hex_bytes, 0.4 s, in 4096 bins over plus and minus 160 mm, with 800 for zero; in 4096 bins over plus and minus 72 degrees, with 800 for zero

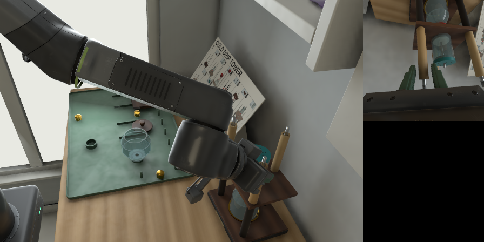R 177 470 429, 64 65 42, -55 1 83, 32. Base. Camera 734, 2 62 78, 100 -3 0

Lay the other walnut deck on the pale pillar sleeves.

8A387F5E37F28147D7B67800800800
